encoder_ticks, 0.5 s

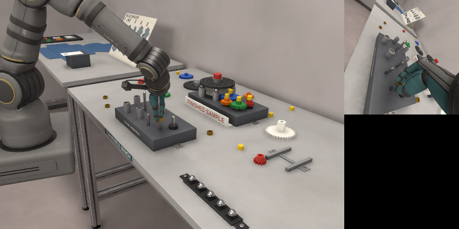R joints 32 16 10 115 43 56 -114, 427 -36 85, 0 0 -100, 42 91 0, 10, tips 13 26 104, 18 46 105, 3 52 105. Torso joints 505. Base. Camera 205 -860 457, 28 87 -40, 95 -31 0
2409,2227,2163,3357,2537,2682,751,10,13,26,104,18,46,105,3,52,105,505,0,0,2048

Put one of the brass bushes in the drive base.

2408,2252,2164,3357,2541,2665,737,0,14,38,101,17,41,103,4,45,102,505,0,0,2048
